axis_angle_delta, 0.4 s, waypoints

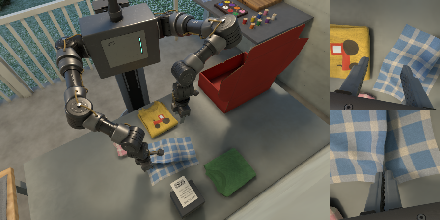R 611 -71 817, -1 14 -99, 100 -2 -2, 2. L 484 147 951, 0 -7 -100, 100 1 0, 50. Base. Camera 974 -74 1777, -55 17 -82, 35 94 -5

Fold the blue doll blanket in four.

right position: 0.7 -3.0 -0.1; rotation: -0.35 0.01 0.94 2.8; gripper: 0.0
left position: 4.2 -1.2 -1.2; rotation: -0.39 -0.90 0.18 0.3
base: 0.0 0.0 0.0
